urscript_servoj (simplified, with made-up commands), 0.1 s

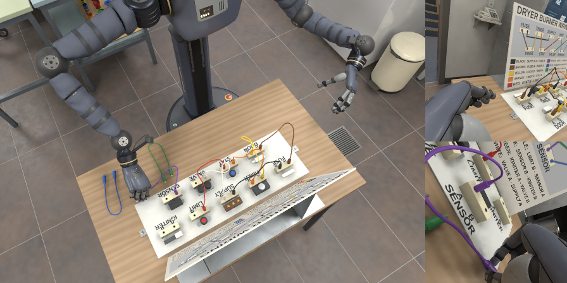R joints 80 84 -123 101 -6 -26 74, 480 -524 26, 22 -38 -90, 96 22 14, 0, tips 15 36 124, 16 57 125, 7 45 64, -10 42 57, -22 42 52. L joints 17 32 3 89 88 -74 0, 539 235 140, -16 -79 -59, -96 25 -9, 96, tips 15 12 123, 21 -106 124, 4 -106 125, -13 -107 122, -28 -104 102. Torso joints 762. Camera 941 -442 1131, -42 20 -89, 51 86 -4
right: servoj([1.3948, 1.4631, -2.1482, 1.7570, -0.0972, -0.4544, 1.2977])
right: rq_move(255)
right: set_thumb([0.015, 0.036, 0.124])
right: set_index([0.016, 0.057, 0.125])
right: set_middle([0.007, 0.045, 0.064])
right: set_ring([-0.010, 0.042, 0.057])
right: set_little([-0.022, 0.042, 0.052])
left: servoj([0.2961, 0.5505, 0.0442, 1.5448, 1.5322, -1.2949, -0.0005])
left: rq_move(0)
left: set_thumb([0.015, 0.012, 0.123])
left: set_index([0.021, -0.106, 0.124])
left: set_middle([0.004, -0.106, 0.125])
left: set_ring([-0.013, -0.107, 0.122])
left: set_little([-0.028, -0.104, 0.102])
set_torso([0.762])

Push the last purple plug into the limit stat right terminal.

right: servoj([1.3592, 1.4564, -2.1214, 1.7028, -0.2248, -0.3620, 1.3914])
right: set_thumb([0.016, 0.044, 0.122])
right: set_index([0.017, 0.051, 0.123])
right: set_middle([0.007, 0.045, 0.065])
right: set_little([-0.021, 0.042, 0.052])
